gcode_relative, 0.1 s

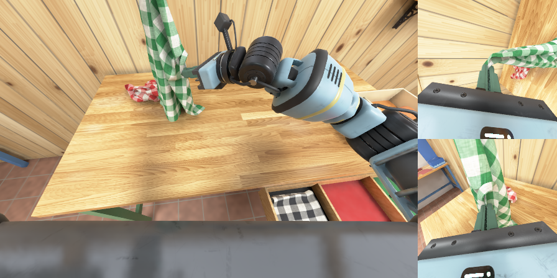R 591 61 1026, 50 78 -37, 84 -54 0, 2. L 613 152 1291, 86 0 -50, -50 0 -86, 2. Base. Head 0 55. Camera 204 0 1245, 57 0 -82, 0 -100 0

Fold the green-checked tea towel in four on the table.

T1 G91 G1 X0.7 Y0.4 Z1.6 A0.0 B0.0 C0.0 S23.8
T2 G91 G1 X0.0 Y0.0 Z0.0 A0.0 B0.0 C0.0 S0.0
